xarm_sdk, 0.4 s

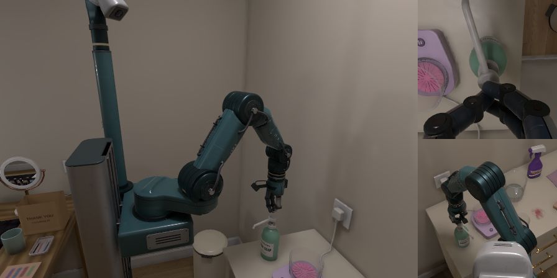R 470 12 211, 0 0 -100, 0 100 0, 0, tips 0 -1 120, 10 2 122, -10 2 122. Camera 56 -636 718, 25 92 -31, 97 -26 -1
arm.set_servo_cartesian([470.3, 11.6, 210.7, -180.0, -0.3, 180.0])
arm.set_gripper_position(0)
arm.move_thumb(0.0, -1.0, 120.4)
arm.move_index(9.7, 1.9, 121.6)
arm.move_middle(-9.7, 1.9, 121.6)

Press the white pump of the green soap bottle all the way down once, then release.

arm.set_servo_cartesian([470.7, 11.3, 189.5, -180.0, -0.1, 180.0])
arm.move_thumb(0.0, 10.9, 113.3)
arm.move_index(9.7, -7.1, 116.9)
arm.move_middle(-9.7, -7.1, 116.9)
